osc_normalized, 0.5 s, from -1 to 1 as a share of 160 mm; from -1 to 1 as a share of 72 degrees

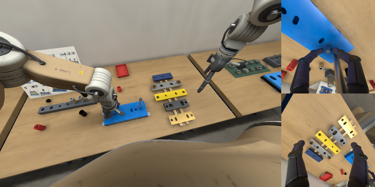R 329 -404 234, 0 0 -100, -70 71 0, 126, tips 0 -74 146, 0 74 147. L 337 91 60, 11 8 -99, -71 71 -2, 25, tips 0 21 146, 0 -20 147. Base. Head -13 56. Camera 88 -19 599, 54 -12 -83, -23 -97 0

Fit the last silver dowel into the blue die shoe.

[0.000, 0.000, 0.000, 0.000, 0.000, 0.000, -1.00, 0.000, 0.000, 0.000, 0.000, 0.000, 0.000, 0.009, 0.015, 0.585, -0.002, -0.002, -0.014, 0.57, 0.000, 0.000, 0.000, 0.000, 0.000, 0.000, 0.000, 0.000, 0.000, 0.000, 0.000]
